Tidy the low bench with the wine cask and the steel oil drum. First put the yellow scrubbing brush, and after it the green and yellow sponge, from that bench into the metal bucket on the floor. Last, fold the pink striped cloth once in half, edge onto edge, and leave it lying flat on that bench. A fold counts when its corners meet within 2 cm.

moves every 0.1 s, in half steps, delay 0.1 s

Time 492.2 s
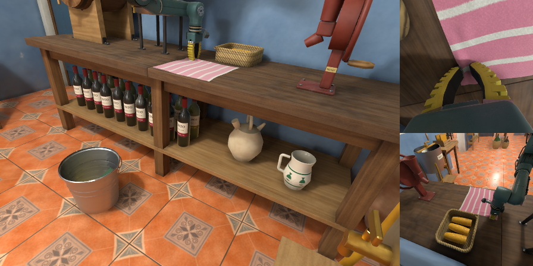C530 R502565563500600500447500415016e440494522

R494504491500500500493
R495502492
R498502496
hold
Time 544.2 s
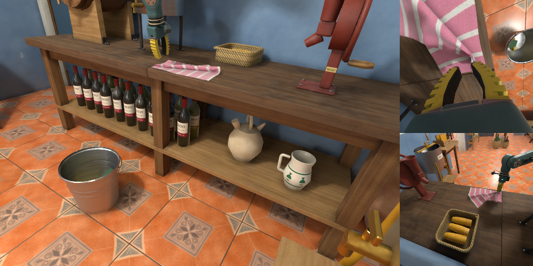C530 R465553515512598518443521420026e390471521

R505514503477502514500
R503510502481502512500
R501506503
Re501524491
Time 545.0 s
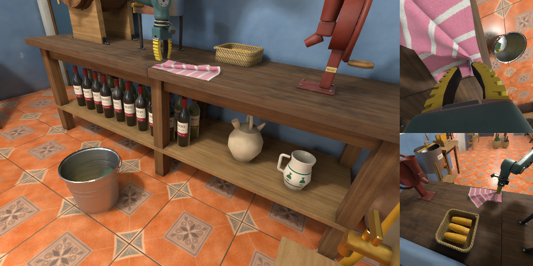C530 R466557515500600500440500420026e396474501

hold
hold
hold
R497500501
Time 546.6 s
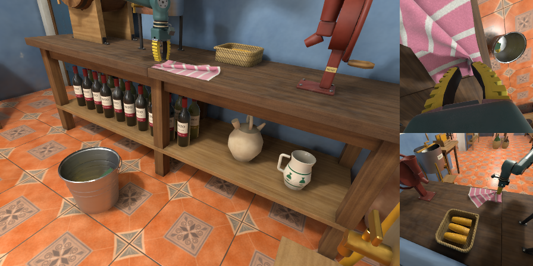C530 R465558516500600500441500419026e396475499

R493514503502496501500
R498516503500498500500
R499516502
R499514502
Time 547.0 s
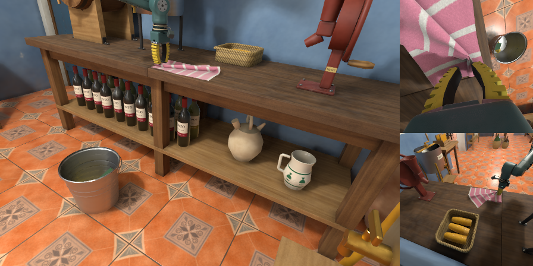C530 R464561517500600500443500418026e397475497

R500510500
R500506500500500500492
R497504498
R495502492500500500486
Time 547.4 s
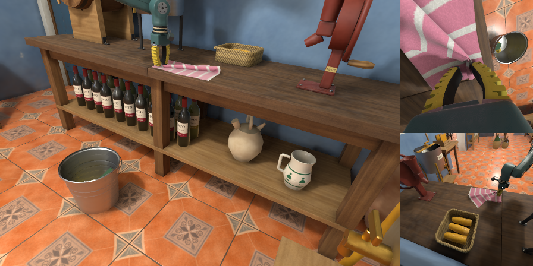C530 R463563517500600500443500418020e397476497

R495500492
R494498494500500500494
R495500492500500500495
R495500492
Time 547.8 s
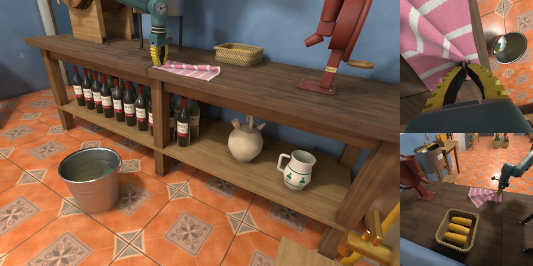C530 R462563515500600500443500418003e396475498

R498500496
Re491508499
hold
hold
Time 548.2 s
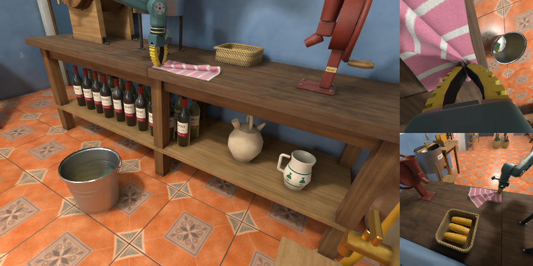C530 R462563514500600500443500418003e395476499

hold
R500492500501498498500
R500482500
R500472500505498496500
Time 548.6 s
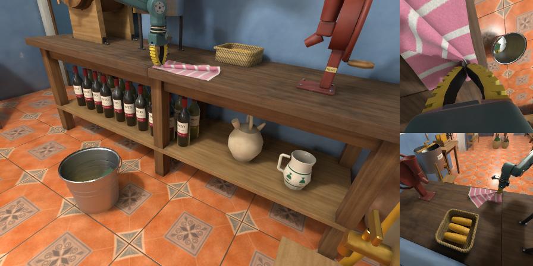C530 R462563514500600500443501418003e394475499

R503466502511498493495
R502466504515496491500
R502478504
R502492501504500498500
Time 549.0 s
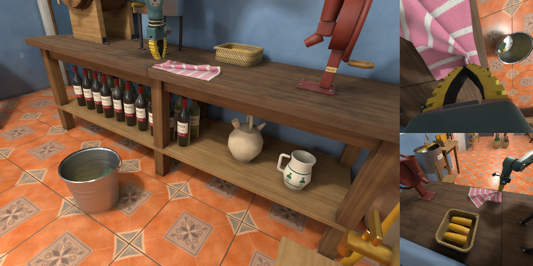C530 R462555515506599509445510417000e389473505

hold
hold
hold
R501500498500500500510
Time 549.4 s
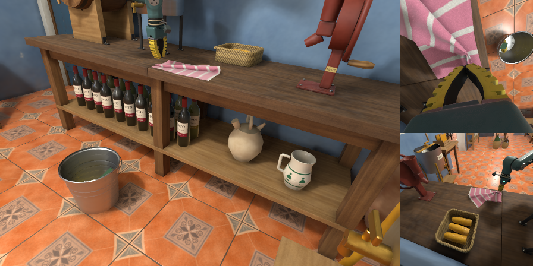C530 R462555515506599510445511417000e388472507

R503502499497500501519
R506504499496500502500
R506506494495500504513
R507508497492498505500
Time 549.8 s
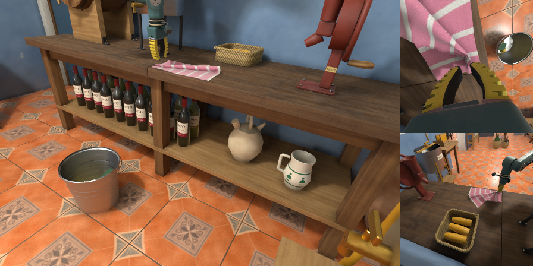C530 R463556514505600508445509417024e389473507

R508510495490498505500
R509510494492500505500
R507514497495500504500
R504518498495498504500
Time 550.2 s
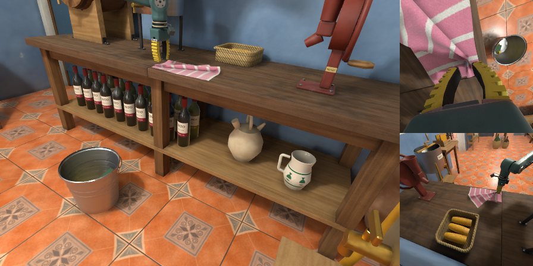C530 R465558513501600502445503416028e393476505

R501520498
R500520500
R500518500
R502514501
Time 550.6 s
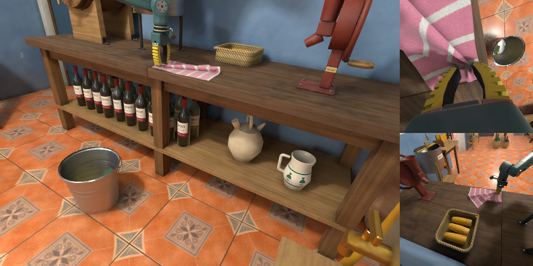C530 R465562513500600500446500416028e395478505

R500510500500500500493
R498504496
R496500495500500500490
R496500495
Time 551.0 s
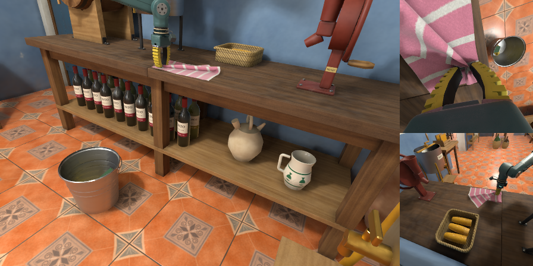C530 R465564513500600500446500416020e396478506

R497500493500500500491
R497500493500500500493
R496500495498500499495
R496500495498500499494
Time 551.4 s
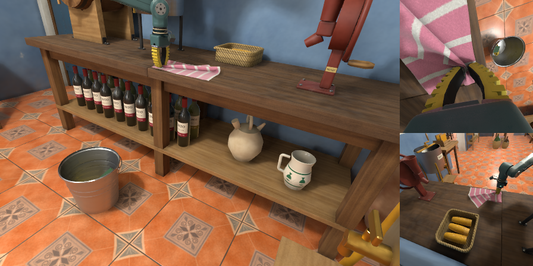C530 R464564512500600500446500416011e395478508

R497500493500500500496
R498500496
hold
hold
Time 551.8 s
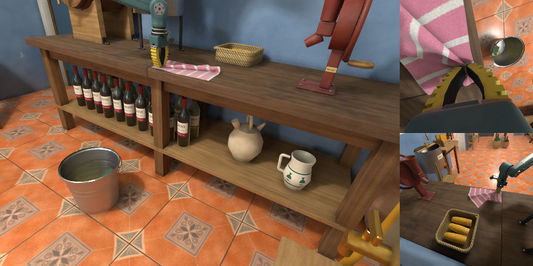C530 R463564511500600500446500416005e394478508

hold
hold
hold
hold
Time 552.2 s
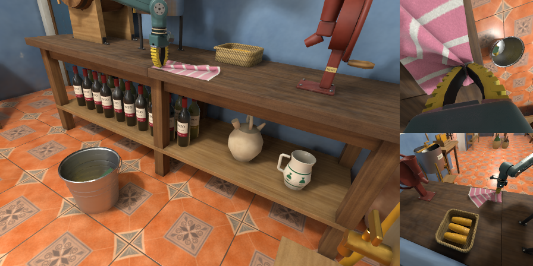C530 R463564511500600500446500416005e394478508

hold
hold
hold
hold
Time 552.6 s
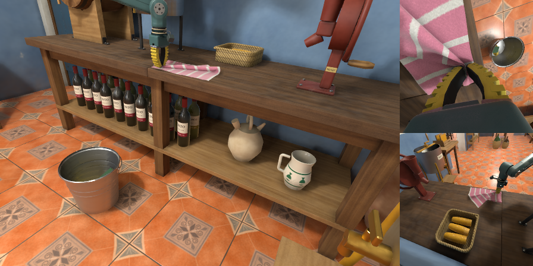C530 R463564511500600500446500416005e394478508

hold
hold
hold
hold
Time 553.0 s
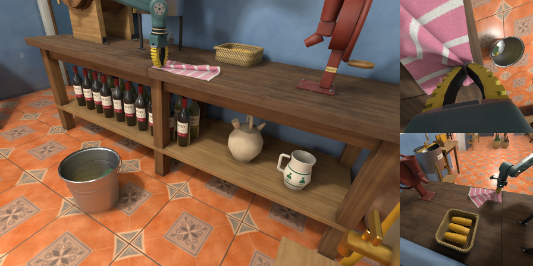C530 R463564511500600500446500416005e394478508

hold
hold
hold
hold
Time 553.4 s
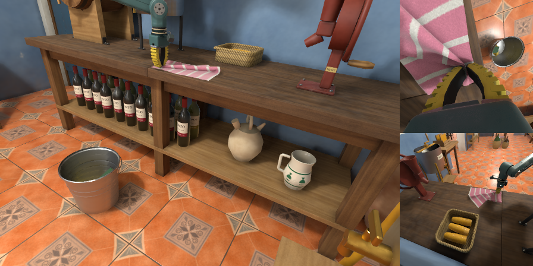C530 R463564511500600500446500416005e394478508

hold
hold
hold
hold
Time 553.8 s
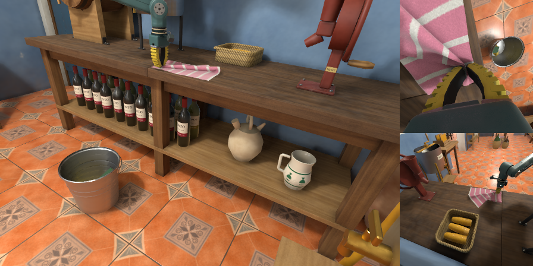C530 R463564511500600500446500416005e394478508

hold
hold
hold
hold
